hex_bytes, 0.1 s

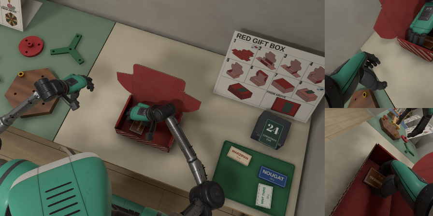R -68 1209 450, 0 100 0, -93 0 38, 53, tips 15 14 124, 21 82 125, 4 82 125, -12 82 122, -28 78 109. L -285 1094 525, 0 100 0, -59 0 -81, 62, tips 15 -9 125, 21 -85 126, 4 -86 125, -13 -86 122, -27 -88 109. Base. Camera 1226, 2 92 40, 100 -2 0

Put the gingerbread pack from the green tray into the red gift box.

8008008008008008006D280672E81B80187080A7FF85380C7FD8288057FF81B8008008008008008008005A8800800800800800800800800800800800800800800800800800800
